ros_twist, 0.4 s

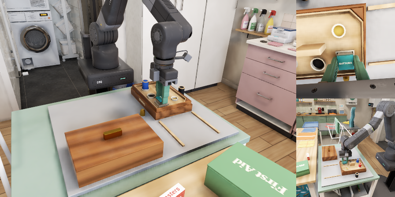R 614 53 69, 0 0 -100, 100 1 0, 31. Base. Camera 1202 -292 435, -79 39 -48, 43 90 2

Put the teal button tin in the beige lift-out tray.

twist: {linear: {x: -0.001, y: 0.001, z: -0.005}, angular: {x: 0.00, y: 0.00, z: 0.00}}
gripper: {position: 0.046}
cmd_vel: {linear: {x: 0.000, y: 0.000}, angular: {z: 0.000}}
